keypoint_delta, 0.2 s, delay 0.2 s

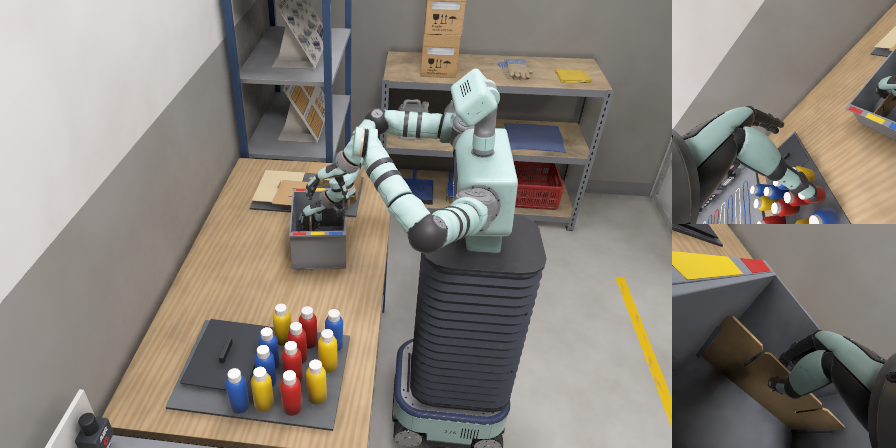R -102 1204 1591, -8 100 3, -100 -8 2, 12, tips 13 27 104, 17 52 105, 3 52 106. L -30 885 1316, 0 100 0, 99 0 -13, 81, tips 13 10 103, 18 -89 104, 3 -90 105. Base. Camera 1307, -1 60 80, 100 1 0

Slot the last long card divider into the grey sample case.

R500482500504500499495499499t500500500i500500500m500500500 L500500500500500500500500500 B500500500
